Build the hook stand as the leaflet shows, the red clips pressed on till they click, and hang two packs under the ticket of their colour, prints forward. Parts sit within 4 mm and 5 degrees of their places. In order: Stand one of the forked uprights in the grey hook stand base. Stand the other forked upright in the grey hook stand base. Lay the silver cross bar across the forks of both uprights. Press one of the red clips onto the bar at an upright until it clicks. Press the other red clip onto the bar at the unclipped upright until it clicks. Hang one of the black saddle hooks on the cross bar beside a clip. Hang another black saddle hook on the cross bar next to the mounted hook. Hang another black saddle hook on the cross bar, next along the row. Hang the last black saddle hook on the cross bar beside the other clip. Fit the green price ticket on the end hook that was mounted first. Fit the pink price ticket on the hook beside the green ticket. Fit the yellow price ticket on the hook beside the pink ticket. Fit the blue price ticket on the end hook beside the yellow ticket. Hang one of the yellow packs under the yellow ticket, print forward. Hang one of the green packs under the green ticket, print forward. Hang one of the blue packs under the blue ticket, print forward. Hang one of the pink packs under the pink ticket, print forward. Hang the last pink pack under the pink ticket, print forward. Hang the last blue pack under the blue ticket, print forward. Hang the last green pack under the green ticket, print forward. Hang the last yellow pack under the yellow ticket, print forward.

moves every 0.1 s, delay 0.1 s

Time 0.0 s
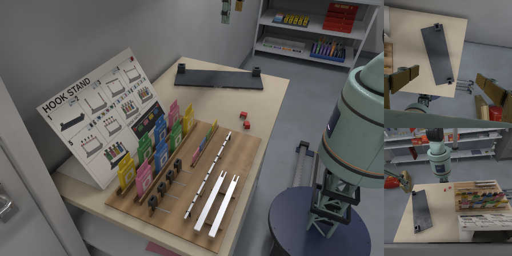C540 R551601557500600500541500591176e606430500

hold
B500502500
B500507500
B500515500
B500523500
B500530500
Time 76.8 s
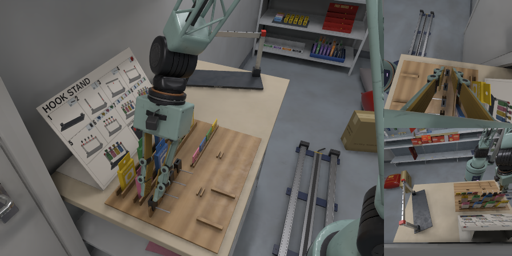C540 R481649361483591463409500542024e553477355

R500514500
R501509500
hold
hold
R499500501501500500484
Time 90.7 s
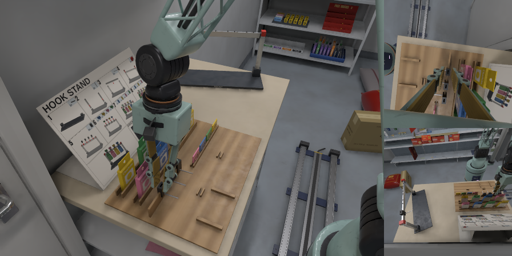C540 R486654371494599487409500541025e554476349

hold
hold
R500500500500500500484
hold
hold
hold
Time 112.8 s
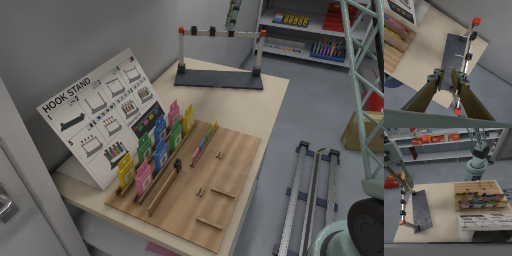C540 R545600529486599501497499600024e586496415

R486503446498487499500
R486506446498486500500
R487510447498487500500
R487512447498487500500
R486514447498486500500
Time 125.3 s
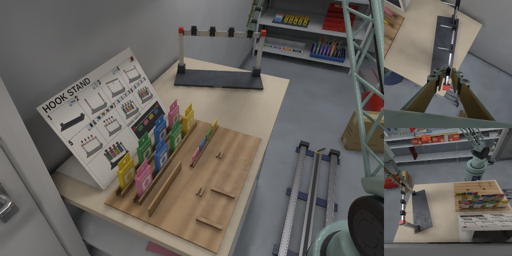C540 R571603548486599501507500600024e597508431

R486487468
R481491457
R479497452
R478503450
R479508450
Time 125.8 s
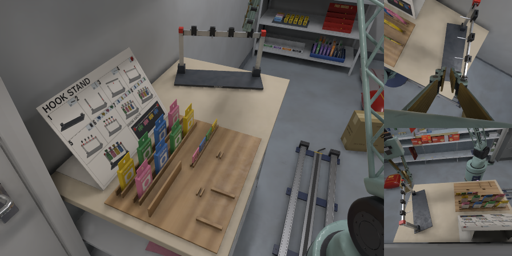C540 R562601527486599503508498600014e594492411

R479514451498498501500
R480517452497495501500
R480519453497490502500
R480521454496484504500
R481522454495479506500
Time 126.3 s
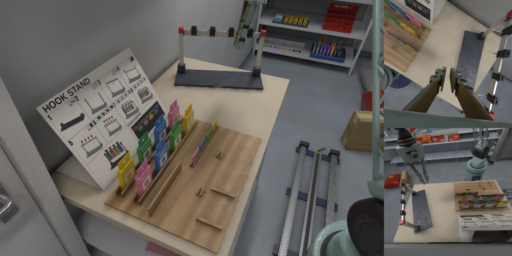C540 R549612499482598498489501599014e591483396

R481524456494477507500
R481523455494476507500
R481525455494476507500
R481525454494476507500
R481525454494476506500
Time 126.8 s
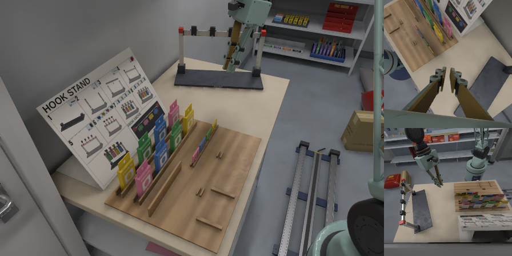C540 R540624477476596483452504588014e588482394

R481524454494476506500
R481524454494476507500
R482525454494476507500
R481525456494477507500
R481525456495479506500
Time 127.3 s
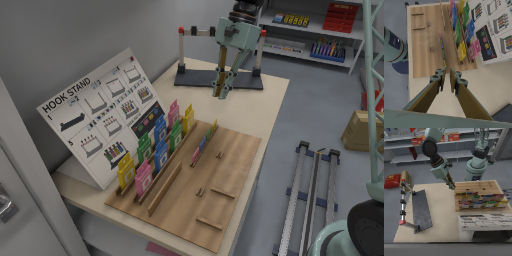C540 R530637452478591465419502558014e581485396

R482525457496482505500
R484522462497487504500
R488518471
R492514481498498501500
R496511490
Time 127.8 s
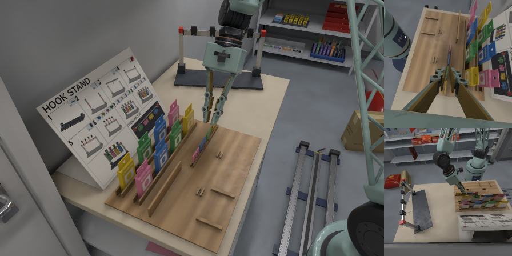C540 R523648434481589458409500541014e573487397

R498508497
R499505499
R499504500
hold
hold
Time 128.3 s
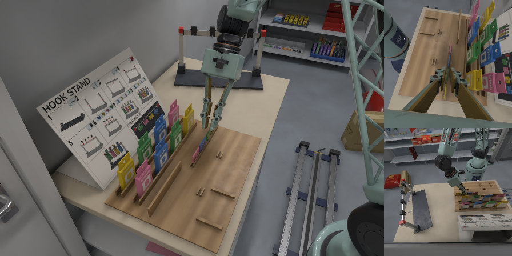C540 R522651433481588457409500541014e572488398

hold
R500504501
R501508501
R501514501
R501517500
R500516500
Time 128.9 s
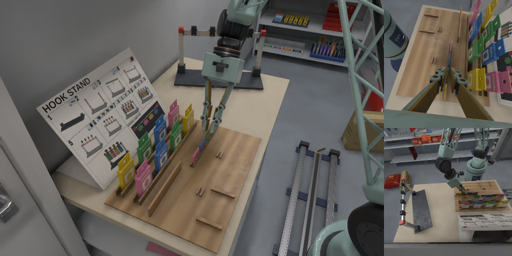C540 R522656433480588457409500541014e571491402

R500511500
hold
R500501501
hold
R500500500501500500485
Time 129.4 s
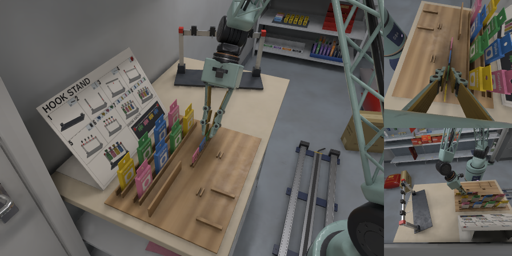C540 R522659433480588457409500541014e570492404

hold
hold
hold
hold
hold
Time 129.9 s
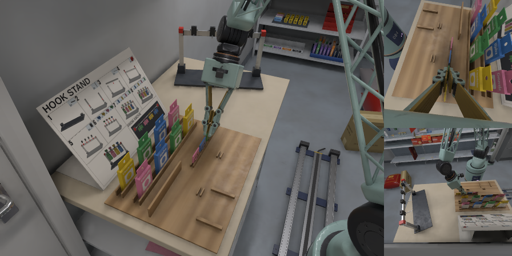C540 R522659433480588457409500541003e570492403

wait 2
R500494500
R500486501
R500473502500501500500
R499463505499503500500
R498456514499507500500
R496457524499512500500
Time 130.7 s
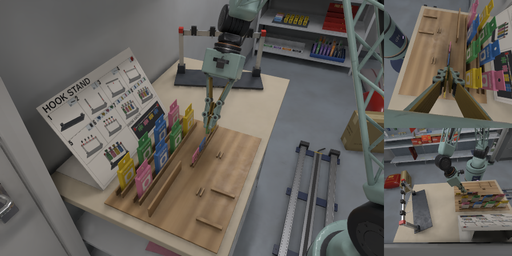C540 R522646435479589459410500545003e575485394

R495460534498517500500
R494466541498520501500
R493471546499521501500
R493475548500521502500
R493476549501522501500
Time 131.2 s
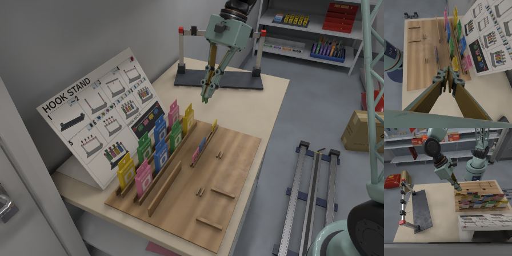C540 R519627455467588466430501571003e582484394

R493477550501522501500
R492478550501522501500
R493480551501522501500
R494480551502522501500
R494482552502522501500
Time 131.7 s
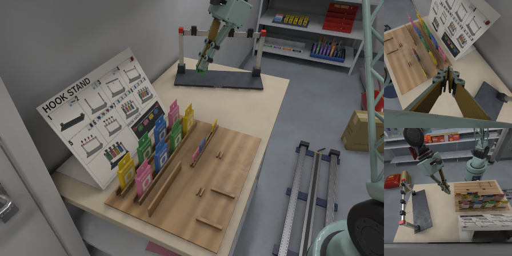C540 R516614482457588480462502593003e585486399

R495483553502522501500
R495485554502522501500
R495486553502520501500
R494487554502518501500
R494488554502512501500
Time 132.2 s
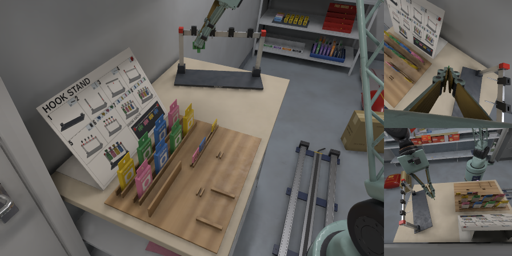C540 R513604512454589498501502600003e584491407

R494488554502507501500
R494489554
R495489554
R494490554
R495491552
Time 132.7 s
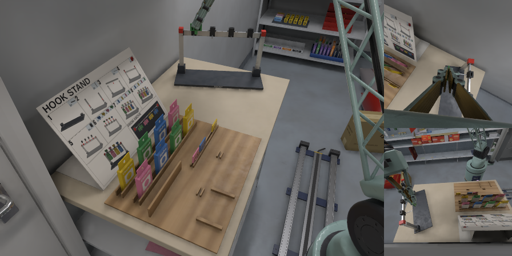C540 R511597540455589501506502600003e580506426

R495494543
R496497532
R497502519
R499506511
R499507504
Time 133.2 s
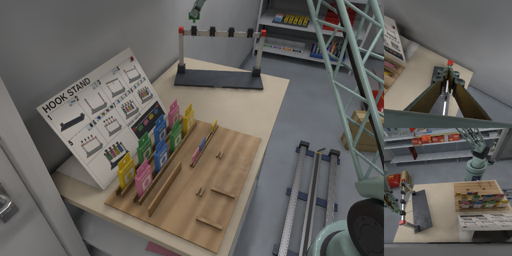C540 R510596555454589502507501600003e579520439

R500505501
hold
hold
hold
hold
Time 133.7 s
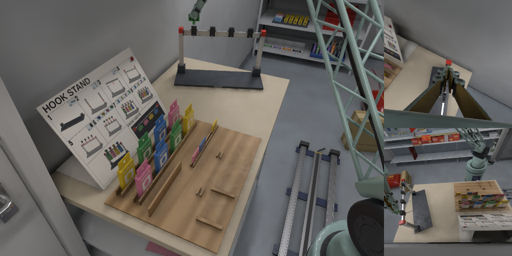C540 R510597556453588503507500600003e579519439

hold
R500502500
R501504500
R501505500
R501505500
R501506500501500500500
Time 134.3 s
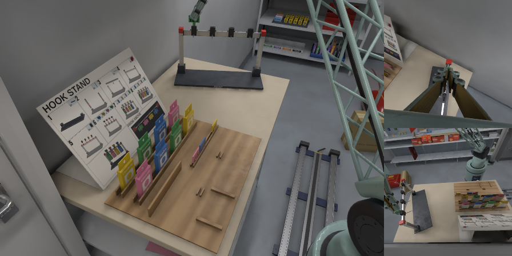C540 R510599556453588503507501600003e579519439

R500506500
R500505499
R500505499
R500505500
R500506501
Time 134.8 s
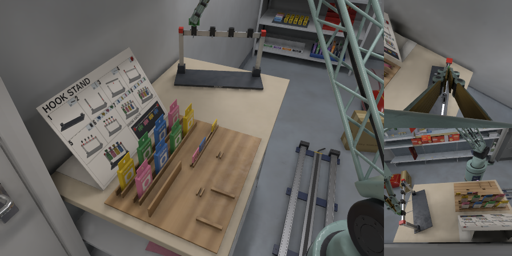C540 R510603555453588503507500600003e579518438

R500506500
R500500500
hold
hold
hold
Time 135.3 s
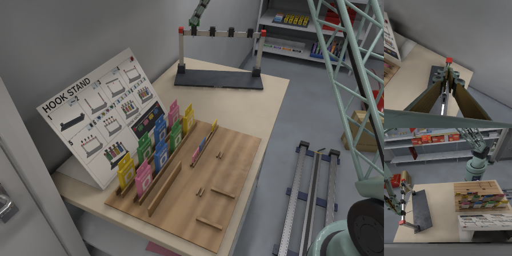C540 R510603555453588504507500600003e579519438

hold
hold
R500500500500500500514
R500500500500500500508
hold
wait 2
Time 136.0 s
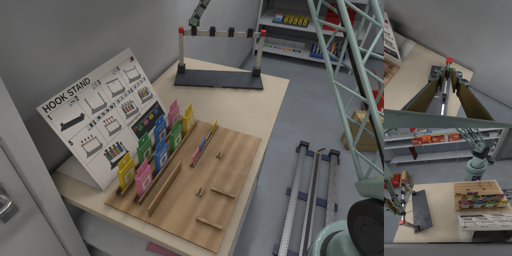C540 R510603555453588503507500600014e579519438

hold
hold
R502496500
R505491500
R509485499
R510482498
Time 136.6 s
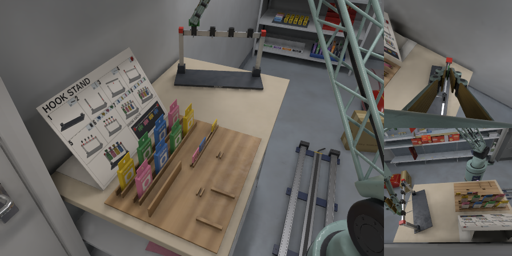C540 R511600555453588504507500600014e580518438

R510482489
R508485477
R506488462500498500500
R505493451500496499500
R503500445501492497500
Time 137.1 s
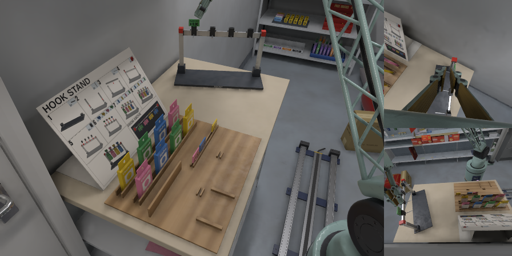C540 R516593543452588503505499600014e584503424

R501506444501489496500
R499513445500486496500
R499517446500484495500
R498520447500484495500
R498521447500484495500
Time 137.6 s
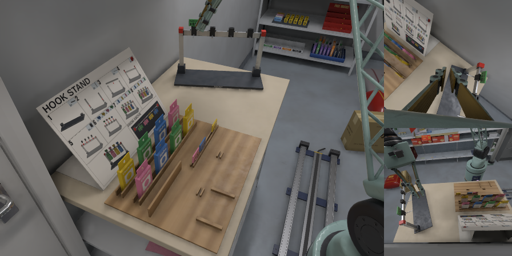C540 R515600511457590497481494598014e584490405

R498523448500483495500
R498523449500483495500
R498523449500484495500
R498523448500484495500
R497524448500484495500
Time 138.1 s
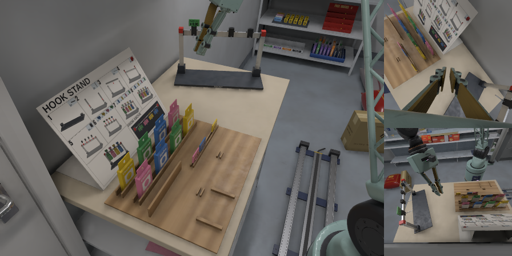C540 R515611486465593490456493590014e582483393

R498523448500484495500
R498523448500484495500
R497523449500484496500
R497524449500484496500
R497523449501485496500
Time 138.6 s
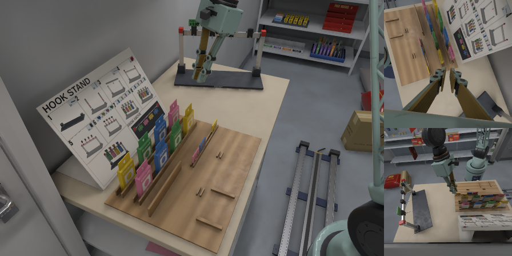C540 R513625455476596483430495571014e578479382

R497523449501485496500
R497523449501485496500
R498524450500485496500
R498523449500486496500
R497524450500488497500
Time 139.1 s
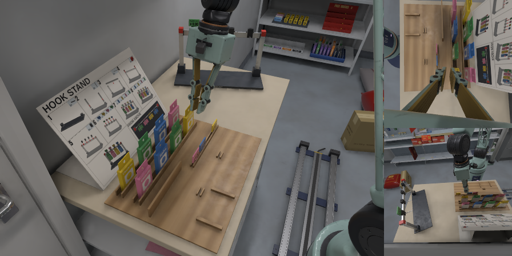C540 R512637430487597482414498551014e573476372

R497524450500492498500
R497522457500495499500
R498518466
R499513478
R500510489
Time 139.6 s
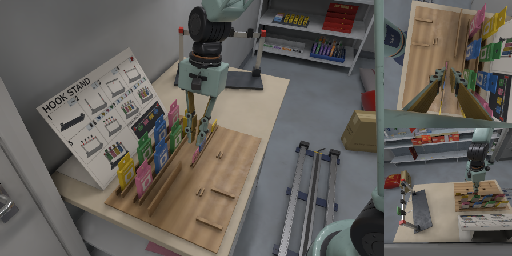C540 R510649407492598483409500541014e568475366

R499508496
R500506499
R500503500
hold
hold
